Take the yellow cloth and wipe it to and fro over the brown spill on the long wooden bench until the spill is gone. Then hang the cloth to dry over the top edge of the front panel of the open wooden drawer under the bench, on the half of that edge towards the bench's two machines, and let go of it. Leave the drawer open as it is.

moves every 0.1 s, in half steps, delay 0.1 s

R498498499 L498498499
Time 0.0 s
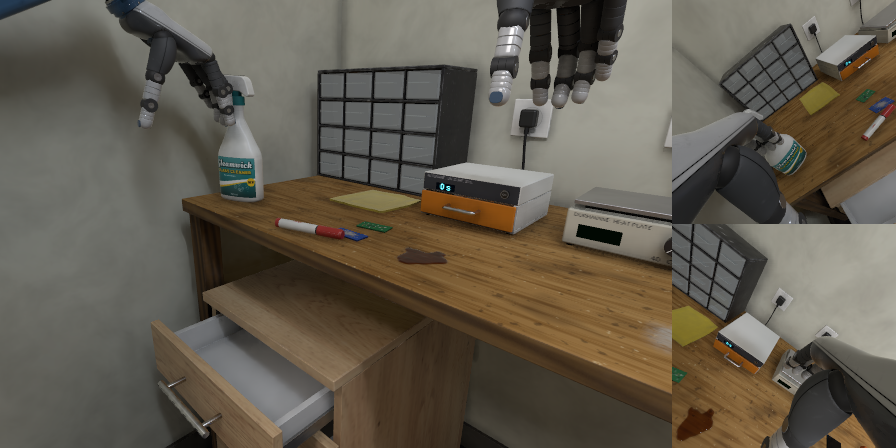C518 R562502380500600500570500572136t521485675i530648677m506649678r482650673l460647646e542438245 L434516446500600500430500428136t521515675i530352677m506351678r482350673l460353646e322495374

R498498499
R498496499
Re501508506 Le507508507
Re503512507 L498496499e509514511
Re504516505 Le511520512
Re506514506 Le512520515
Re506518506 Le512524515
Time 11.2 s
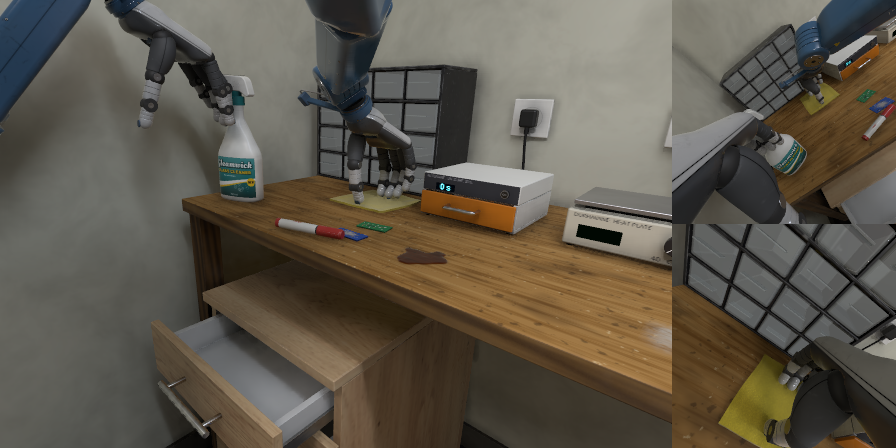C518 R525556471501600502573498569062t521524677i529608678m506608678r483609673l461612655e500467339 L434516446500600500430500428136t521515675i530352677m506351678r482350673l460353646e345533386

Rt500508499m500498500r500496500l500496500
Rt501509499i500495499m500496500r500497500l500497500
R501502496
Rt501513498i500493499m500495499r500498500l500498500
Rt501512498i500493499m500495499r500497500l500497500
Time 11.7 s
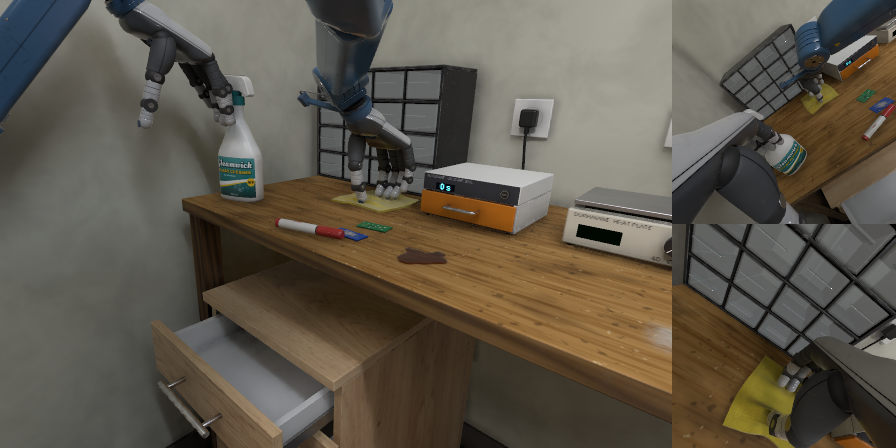C518 R525557471501600502573498569046t522535676i529601677m506604678r483601673l461604655e500467339 L434516446500600500430500428136t521515675i530352677m506351678r482350673l460353646e345533386

Rt501511498i500493499m500495499r500496500l500496500
Ri500495500m500496500r500496500l500496500
Rt500500501i500498500r500496500l500496500
Rt499496502i500500501r500496500l500496500
Rt499494502m500499501r500496500l500496500
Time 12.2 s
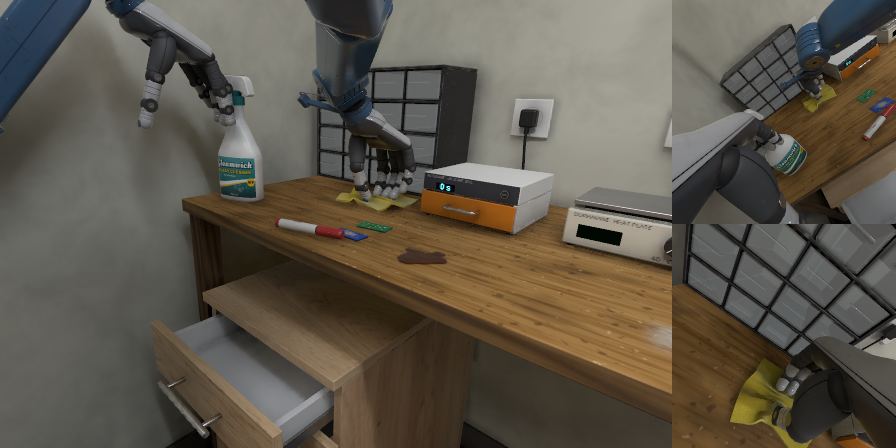C518 R525557471502600502573497569024t523549674i529592676m506597677r483595673l461599655e500467339 L434516446500600500430500428136t521515675i530352677m506351678r482350673l460353646e345533386

Rr499498500l500498500
Rt499493502i500502501r499502500l500502500
Rt499491502i501504501m500501501r500505500l500505500
Rt499491502r500505500l500505500
Rt499491501i500503500m499501500
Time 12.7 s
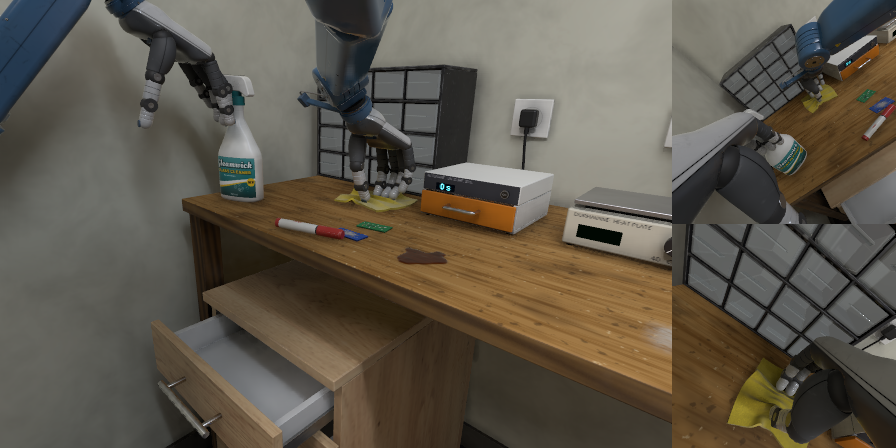C518 R525557471502600502573497569031t522543676i529594678m506596678r482595673l461598655e500467339 L434516446500600500430500428136t521515675i530352677m506351678r482350673l460353646e345533386

Rt500492501i500502500
Rt500492501i500502500
Rt500493501
Rt500498500i500499500m500499500r500498500l500498500
Rt500503500r500496500l500496500
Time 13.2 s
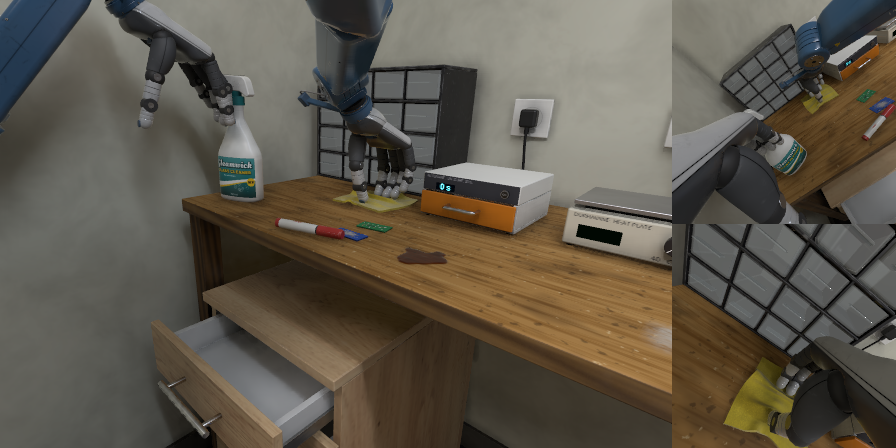C518 R525556471502600502573497569039t521536676i530598678m505597678r482598673l461601655e500467339 L434516446500600500430500428136t521515675i530352677m506351678r482350673l460353646e345533386

Rt501512498i500494499m500497500r500496500l500495500
Rt502521495i500490498m501496499r500497500
Rt503525493i499487497m501493498r500497500l500498500
R499500494t502519494i499489497m500493498r500497500l500497500
Rt501508498i500494499r500497500l500497500
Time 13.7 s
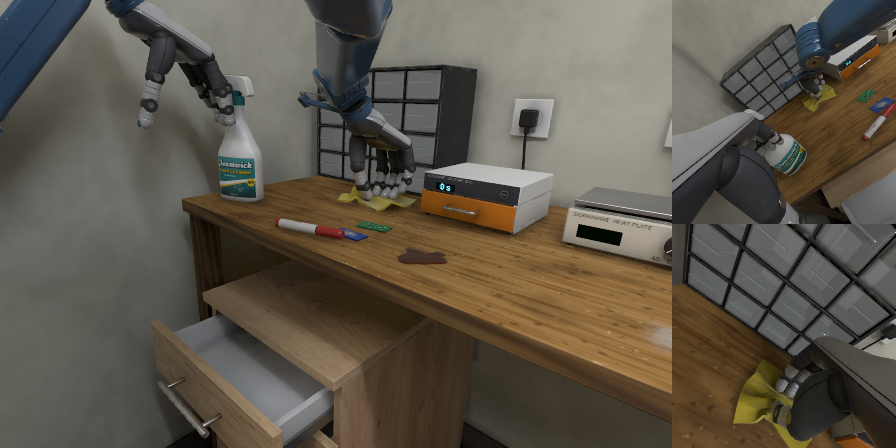C518 R525557471502600502573497569012t523556672i530588676m506592676r482592673l460595655e500467339 L434516446500600500430500428136t521515675i530352677m506351678r482350673l460353646e345533386

Rt500501500i500497499m500498500r500496500l501496500
Rt499496502i500499500m500500501l501497500
Rt499495502m500500501r500497500l500497500
Rt499496502i500499501
Rt500500501i500498500m500499500
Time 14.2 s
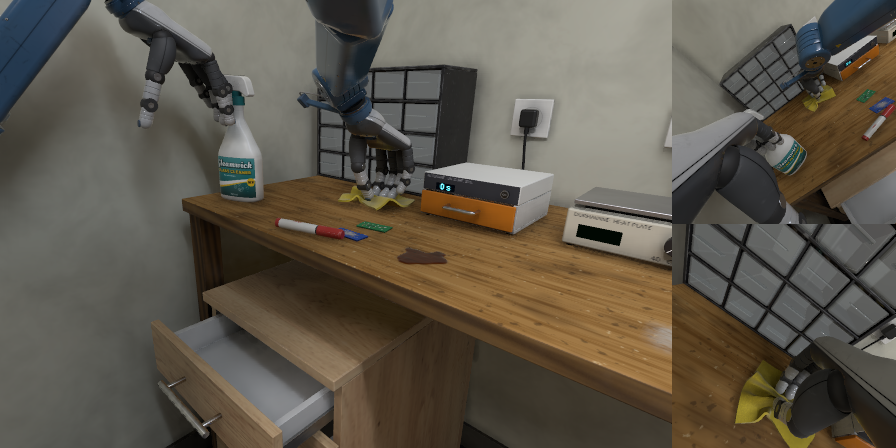C518 R525557471502600502573497569008t523558672i529586676m506588676r482588673l461590655e500468339 L434515446500600500430500428136t521515675i530352677m506351678r482350673l460353646e345533386

Rt501510497i500493498m500496499r500499500l500499500
Rt501515495i500491497m500494499r500498500l500498500
Rt501515494i500490497r500498500
Rt501515494m500496499r500498500l500498500
Ri499489497m500496499r500498500l500498500
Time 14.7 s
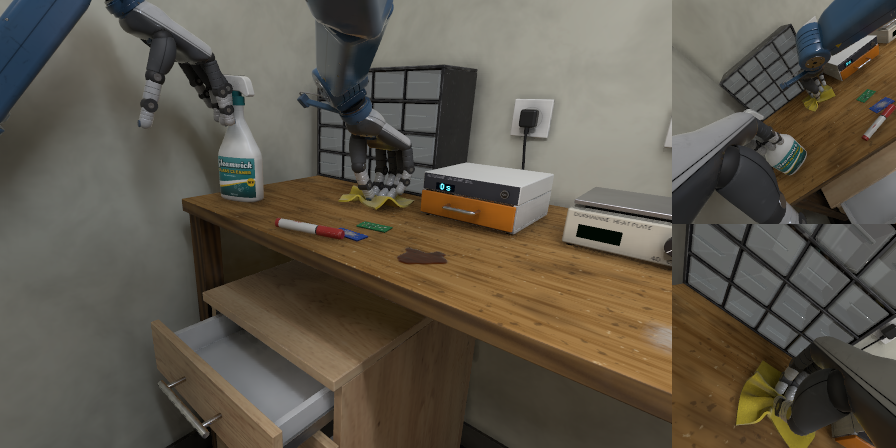C518 R525557471502600502573497569002t523561672i530584676m506584676r482585673l461588655e500468339 L434516446500600500430500428136t521515675i530352677m506351678r482350673l460353646e345533386

hold
Rt502514495i499488497m500496499r500498500l500498500
Rt502515494
Ri500488496m501495499r500498500l500498500
Rt502516494i500487496r500498500
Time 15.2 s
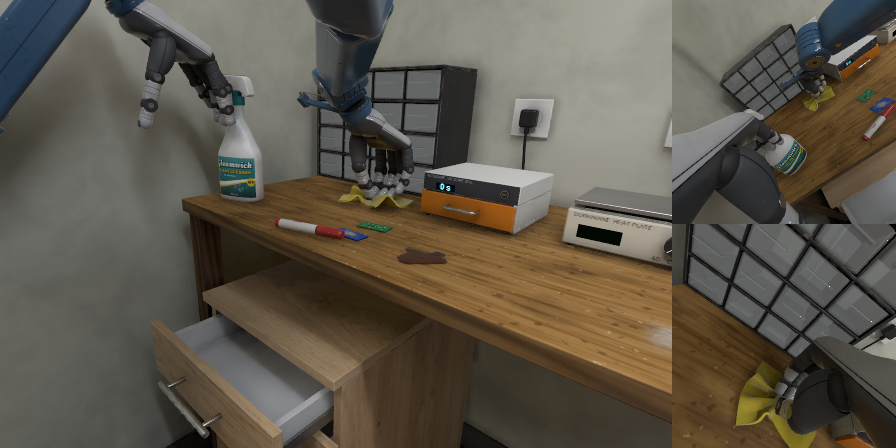C518 R525557471502600502573497569000t522562672i529583677m505582676r482582673l460585655e500467339 L434516446500600500430500428136t521515675i530352677m506351678r482350673l460353646e345533386

Rl501498500
Rt502517493m500495498
Ri499486495r500499500
Rl500499500
Rm500495498r500499500
